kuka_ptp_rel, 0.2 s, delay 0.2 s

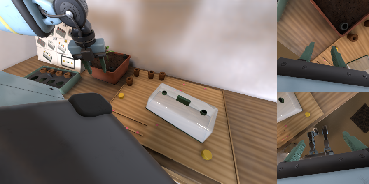R joints 138 32 -59 120 -56 116 -81, 339 -137 271, 0 0 -100, 0 -100 0, 110. L joints 65 114 -19 133 -70 87 -92, 320 437 149, 5 8 -100, 83 -56 0, 49. Torso joints 324. Base. Head 46 48. Camera 196 57 403, 47 48 -74, 72 -70 0

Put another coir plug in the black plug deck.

L: PTP_REL {A1 -10.44, A2 -1.86, A3 11.04, A4 -0.90, A5 -0.67, A6 -0.08, A7 -4.43}
L: GRIP(50.1)
